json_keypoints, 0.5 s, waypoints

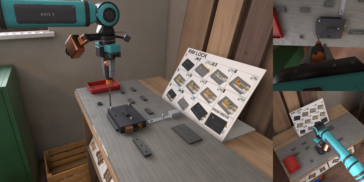R 666 35 218, 0 0 -100, 29 -96 0, 33. Camera 464 -708 478, 37 84 -41, 92 -40 0
{"arm": {"points": [666.1, 35.1, 337.5, 658.7, 60.3, 217.5, 674.0, 10.0, 217.5]}}

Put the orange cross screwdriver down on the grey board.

{"arm": {"points": [662.8, 18.0, 349.4, 659.1, 38.8, 229.4, 671.4, -2.5, 229.6]}}
